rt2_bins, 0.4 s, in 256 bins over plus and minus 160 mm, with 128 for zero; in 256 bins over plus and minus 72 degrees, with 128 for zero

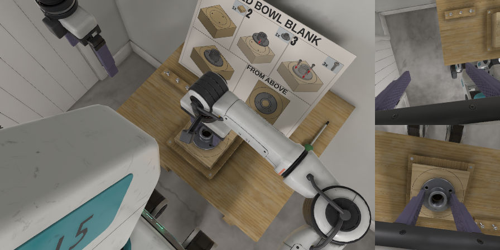R 397 52 871, 0 0 -100, 0 100 0, 58. L 330 358 1038, 0 0 -100, 0 -100 0, 128. Base. Camera 196 -101 1641, 23 25 -94, 65 -76 -5

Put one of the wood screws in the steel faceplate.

0 128 128 134 128 128 128 140 128 128 128 128 128 128 0 128 128 128
